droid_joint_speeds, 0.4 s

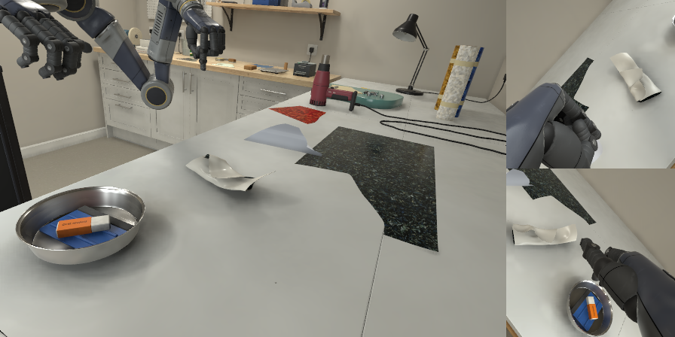R joints -74 93 74 127 -58 -89 -73, 428 -100 191, 13 6 -99, 92 37 15, 0, tips 65 96 80, 23 81 105, 5 83 111, -13 78 106, -31 68 91. L joints 46 44 -14 120 52 -115 -9, 431 289 193, 17 -6 -98, -92 34 -18, 0, tips 21 -44 80, 17 -46 124, 6 -44 74, -10 -40 66, -23 -39 60. Torso joints 597. Camera 897 -363 282, -39 83 -41, 88 46 9

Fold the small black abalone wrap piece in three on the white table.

done
